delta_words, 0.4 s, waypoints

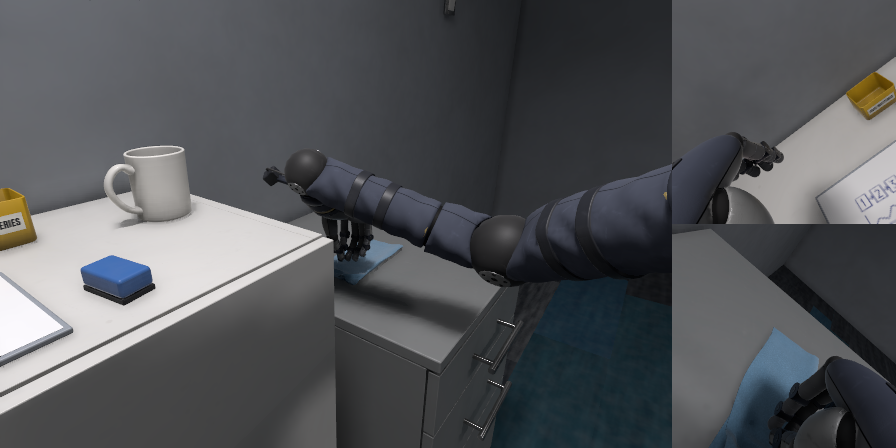R 8 349 720, 2 100 3, 59 -4 80, 0, tips 15 44 123, 21 53 125, 4 51 125, -13 52 122, -28 55 109. L -378 -58 166, 0 100 0, 79 0 -62, 96, tips 15 12 123, 21 -106 124, 4 -106 125, -13 -107 122, -28 -104 102. Camera 388, 0 37 93, 100 1 0

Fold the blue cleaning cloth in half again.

R down 18 near 4 ccw 1 open 42t500474501i500522500m500524500r501522500l500520500 L down 1 away 1
